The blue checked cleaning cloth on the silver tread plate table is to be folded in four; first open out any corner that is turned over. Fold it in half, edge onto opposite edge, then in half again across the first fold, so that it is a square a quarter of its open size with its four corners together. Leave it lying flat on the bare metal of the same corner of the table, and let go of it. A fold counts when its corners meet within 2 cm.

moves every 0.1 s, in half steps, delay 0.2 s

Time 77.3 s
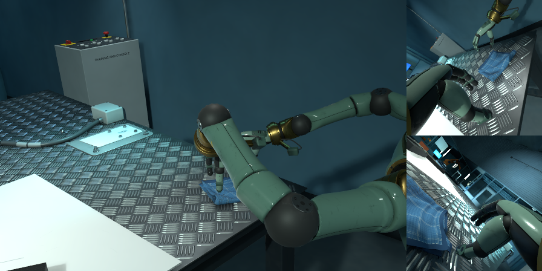C522 R511626508443582503418443503050t512508604i518570605m504570605e609591508 L498603440499600509512509401050t513492604i518430606m503429605e524583370

R503520499
R506514502
R506508502
R503502503
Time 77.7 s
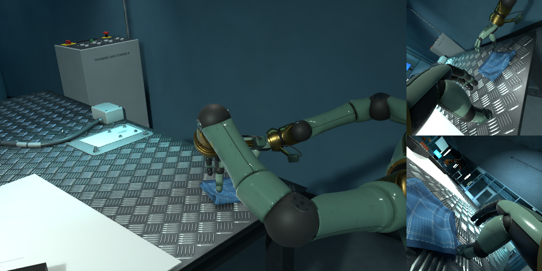C522 R511630506443582503418443503050t512508604i518570605m504570605e609594508 L498603441499600509512509401050t513492604i518430606m503429605e524583370

R504500501
hold
hold
R504494500
R507484503
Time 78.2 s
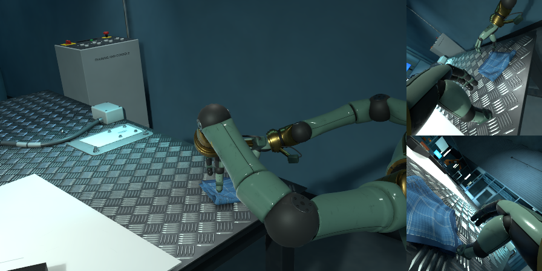C522 R511630507443582503418443503050t512508604i518570605m504570605e609595508 L498603441499600509512509401050t513492604i518430606m503429605e524583370

R517476511499506502500
R531472519499512504500
R543482526500516506500
R551494533501518507500
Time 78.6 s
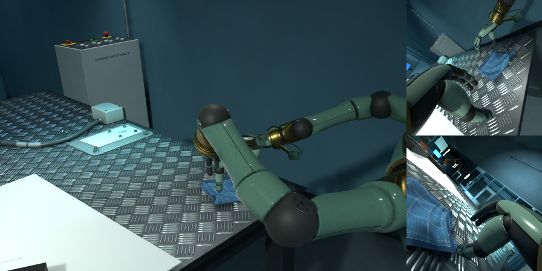C522 R512627508442582504418442505050t512508604i518570605m504570605e610592509 L498603440499600509512509401050t513492604i518430606m503429605e524583370

R562500544501518507500
R571504550500518506500
R581506556500518504500e572526518
R585506558502516505500
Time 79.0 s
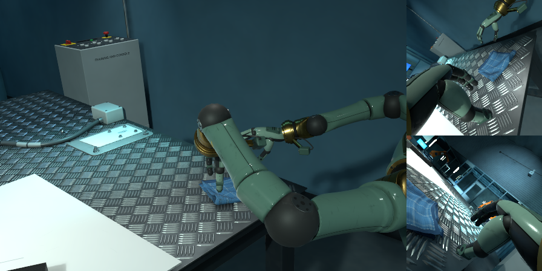C522 R523625516440579512423438515050t512508604i518570605m504570605e622596514 L498603441499600509512509401050t513492604i518430606m503429605e524583370

R556504538503510503500
R521502513
hold
hold
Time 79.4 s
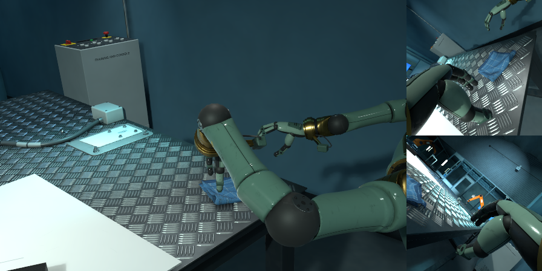C522 R538626527438576519427435523050t512508604i518570605m504570605e637600517 L499603441499600509512509401050t513492604i518430606m503429605e524583370

hold
hold
hold
hold
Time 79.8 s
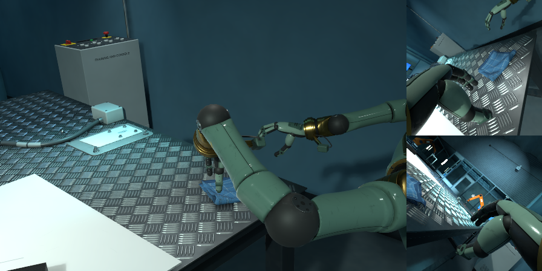C522 R538626527439577519427436523050t512508604i518570605m504570605e637600517 L498603440499600509513509401050t513492604i518430606m503429605e524583370

hold
hold
hold
hold
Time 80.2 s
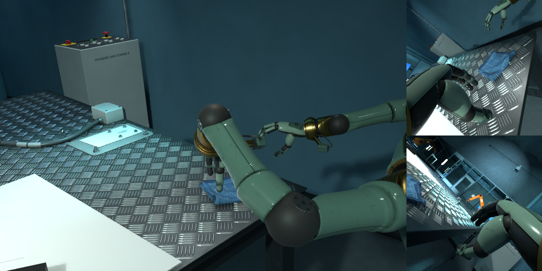C522 R538626527439577519427436523050t512508604i518570605m504570605e637600517 L498603441499600509512509401050t513492604i518430606m503429605e524583370

hold
hold
hold
hold
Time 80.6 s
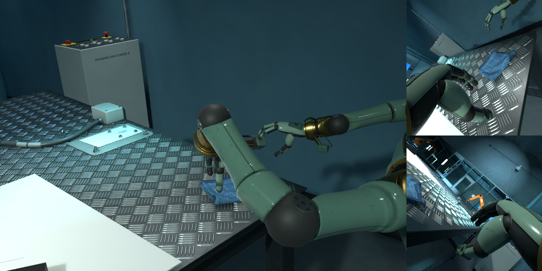C522 R538626527439577519427436523050t512508604i518570605m504570605e637600517 L498603441499600509513509401050t513492604i518430606m503429605e524583370

done
